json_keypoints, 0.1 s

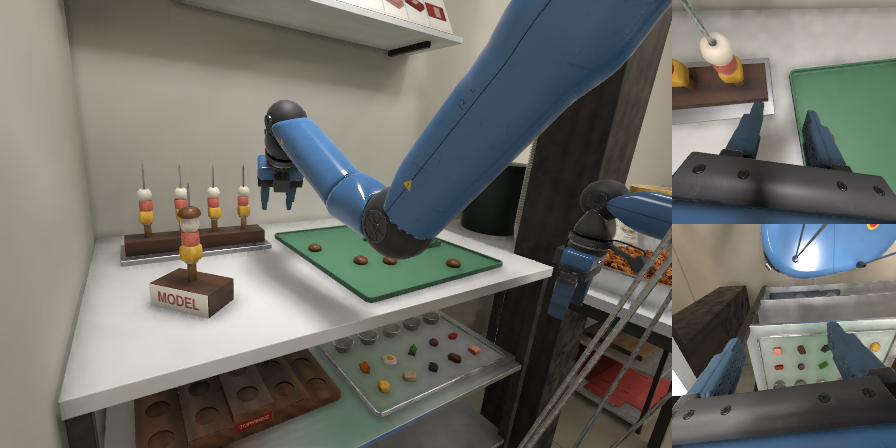R 192 -224 816, 7 0 -100, 0 100 0, 94. L 698 174 962, 53 -22 -82, -38 -92 0, 46. Camera -2 560 1129, 75 -61 -26, -62 -78 6
{"right": {"points": [183.4, -224.1, 936.1, 192.1, -281.0, 816.4, 191.8, -167.0, 816.4]}, "left": {"points": [634.5, 200.4, 1059.8, 685.8, 144.1, 961.4, 711.0, 204.8, 961.8]}}

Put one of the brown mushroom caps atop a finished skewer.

{"right": {"points": [183.4, -224.0, 936.1, 192.2, -280.9, 816.4, 191.9, -166.9, 816.4]}, "left": {"points": [616.7, 172.8, 1036.3, 662.1, 110.8, 938.4, 693.2, 168.7, 938.2]}}
